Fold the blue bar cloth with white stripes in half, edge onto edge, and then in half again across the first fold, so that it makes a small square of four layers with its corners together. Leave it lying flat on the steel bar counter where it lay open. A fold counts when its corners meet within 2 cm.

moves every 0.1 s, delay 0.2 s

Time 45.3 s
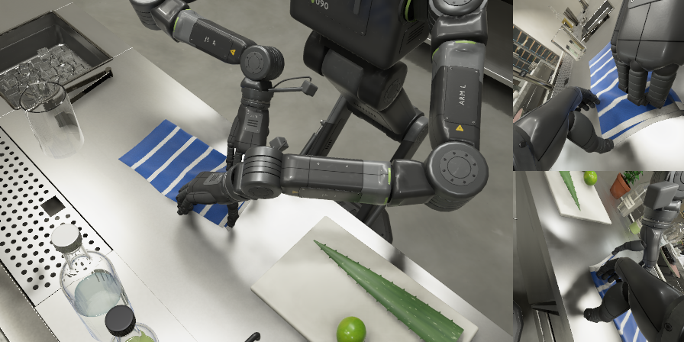C551 R498713424489599504485503401070t515504625i521590625m504589625r487589622l472592608e445659497 L477713394490599494586505449075t515498624i521408626m504408626r488408622l472408608e578663376

R503500503 Lt500501501
R502499502
hold
hold
R500499500
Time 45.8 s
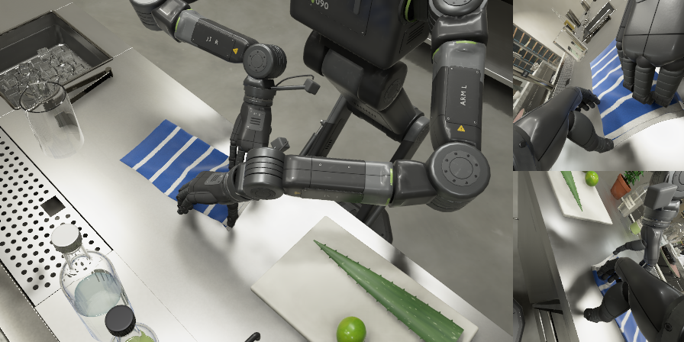C551 R499713425489599504485503401070t515504625i521589625m504589625r487589622l472592608e445660497 L477713394489599495586507450075t515499625i521408626m504408626r488408622l472408608e579664376

R500498500
hold
R500498500 Lt501502499
Ri500501500
hold
hold
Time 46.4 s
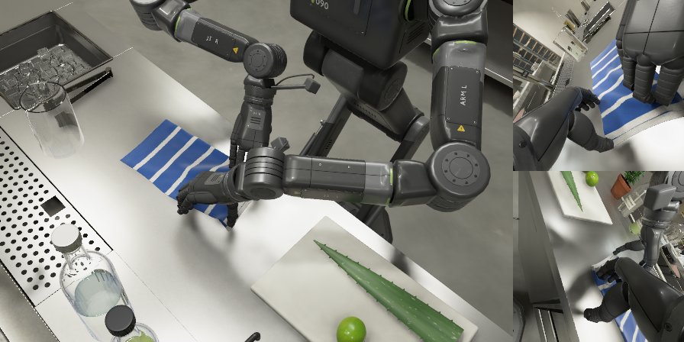C551 R499712425489599505485503401069t515504625i521589625m504589625r487589622l472592608e445660497 L477713394489599495586507450075t515498624i521408626m504408626r488408622l472408608e579664376

hold
Lt501501500
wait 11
Lt501500501
hold
hold
hold
hold
Lt501501500
hold
hold
hold
hold
hold
Lt501501500
Lt501501499
hold
hold
hold
